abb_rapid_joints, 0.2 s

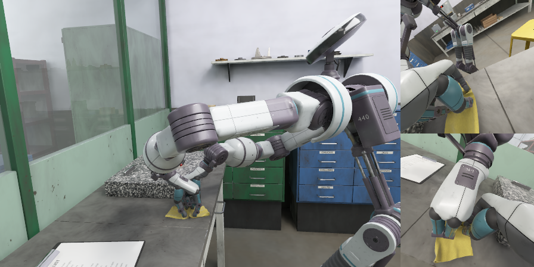R joints 79 -13 -86 90 32 -71 60, 440 492 865, -16 14 -98, 72 70 -2, 0, tips 22 49 153, 26 69 155, 9 56 78. L joints 43 91 -45 106 119 -83 -118, 385 529 860, -6 0 -100, 59 81 -3, 9, tips 22 -38 152, 23 -79 154, 9 -55 89. Torso joints 472. Camera -533 1104 1401, 80 -56 -19, -58 -81 -4
T_ROB_R: MoveAbsJ [79.3,-12.7,-86.1,90.0,32.5,-70.7,60.2], vmax, fine, tool0;
T_ROB_R: g_MoveTo 0.0;
T_ROB_R: Set_thumb [22.0,48.6,153.5];
T_ROB_R: Set_index [25.7,68.9,155.4];
T_ROB_R: Set_middle [9.0,56.1,78.3];
T_ROB_L: MoveAbsJ [43.1,91.0,-45.3,105.8,119.0,-83.4,-118.5], vmax, fine, tool0;
T_ROB_L: g_MoveTo 8.6;
T_ROB_L: Set_thumb [21.5,-37.7,152.0];
T_ROB_L: Set_index [23.4,-78.8,153.6];
T_ROB_L: Set_middle [8.8,-54.6,89.1];
Set_torso [472.5];

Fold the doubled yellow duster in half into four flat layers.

T_ROB_R: MoveAbsJ [79.4,-12.8,-86.0,90.0,32.5,-70.7,60.2], vmax, fine, tool0;
T_ROB_R: g_MoveTo 0.6;
T_ROB_R: Set_thumb [23.0,62.2,148.8];
T_ROB_R: Set_index [27.3,55.6,150.6];
T_ROB_R: Set_middle [9.0,56.1,78.2];
T_ROB_L: MoveAbsJ [43.0,90.2,-45.4,105.0,119.2,-84.0,-118.9], vmax, fine, tool0;
T_ROB_L: g_MoveTo 0.0;
T_ROB_L: Set_thumb [21.7,-45.0,150.5];
T_ROB_L: Set_index [24.1,-71.9,152.3];
T_ROB_L: Set_middle [8.8,-54.6,85.1];
